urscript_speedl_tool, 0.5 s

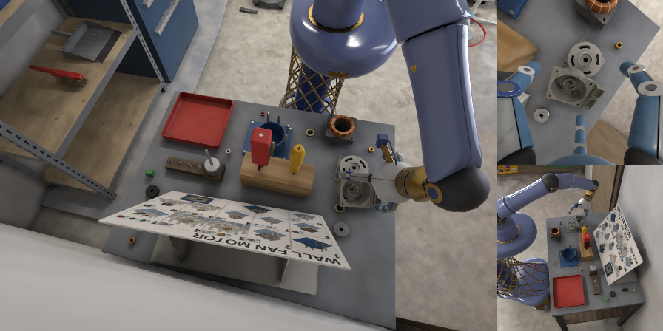R 266 595 240, -8 90 42, 98 15 -12, 130, tips 0 -73 146, 63 36 147, -63 36 147. Base. Camera 688, -4 90 43, 100 5 0

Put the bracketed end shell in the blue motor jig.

speedl(in_tool([-0.050, 0.024, 0.026, 0.01, 0.02, -0.19]), a=5)
rq_move(21)
set_thumb([0.000, 0.000, 0.000])
set_index([0.000, 0.000, 0.000])
set_middle([0.000, 0.000, 0.000])
set_base([0.000, 0.000, 0.000])
